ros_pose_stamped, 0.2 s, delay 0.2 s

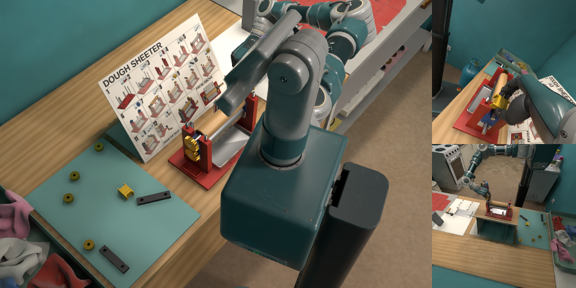R 287 -493 202, -5 32 -95, 29 91 29, 22, tips 15 26 124, 24 63 125, 6 63 125, -10 43 56, -22 42 51. Base. Camera -39 460 1220, 25 -55 -80, -91 -41 0
pose: {position: {x: 0.2866, y: -0.4934, z: 0.2021}, orientation: {x: -0.142, y: -0.976, z: -0.155, w: 0.048}}
gripper: {position: 0.0221}
thumb: {thumb_x: 0.0147, thumb_y: 0.0259, thumb_z: 0.1243}
index: {index_x: 0.0239, index_y: 0.0633, index_z: 0.1249}
middle: {middle_x: 0.0064, middle_y: 0.0628, middle_z: 0.1250}
ring: {ring_x: -0.0100, ring_y: 0.0431, ring_z: 0.0555}
little: {little_x: -0.0218, little_y: 0.0415, little_z: 0.0507}
base: {forward: 0.0000, left: 0.0000, turn_left: 0.000}

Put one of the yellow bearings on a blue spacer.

pose: {position: {x: 0.2938, y: -0.4944, z: 0.1930}, orientation: {x: -0.105, y: -0.979, z: -0.162, w: 0.059}}
gripper: {position: 0.0074}
thumb: {thumb_x: 0.0146, thumb_y: 0.0438, thumb_z: 0.1194}
index: {index_x: 0.0225, index_y: 0.0570, index_z: 0.1233}
middle: {middle_x: 0.0059, middle_y: 0.0525, middle_z: 0.1203}
ring: {ring_x: -0.0102, ring_y: 0.0425, ring_z: 0.0559}
little: {little_x: -0.0214, little_y: 0.0415, little_z: 0.0508}
base: {forward: 0.0000, left: -0.0002, turn_left: 0.000}
